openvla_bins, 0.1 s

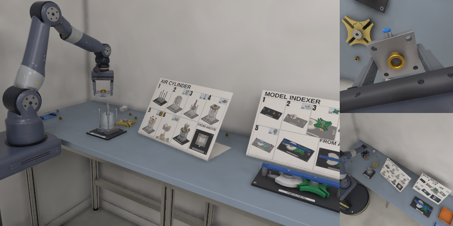R -354 -107 1503, -5 95 30, -99 0 -16, 74. Base. Camera 523, 5 -95 -30

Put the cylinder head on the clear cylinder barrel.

136 130 107 127 151 135 152 128 128 128
